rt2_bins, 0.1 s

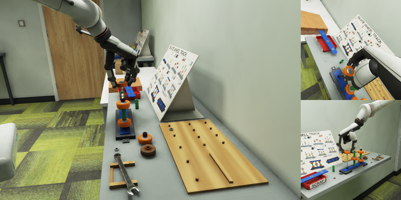R 602 26 956, -3 -1 -100, 98 19 -3, 40, tips 21 36 177, 34 97 178, 9 97 178, -14 61 79, -31 59 72. Base. Camera 313 -785 1192, 43 83 -35, 88 -47 -2

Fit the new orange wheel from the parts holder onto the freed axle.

0 128 128 118 128 128 128 209 128 128 128 128 128 128 128 128 128 128 128 128 128 128 128 128 128 128
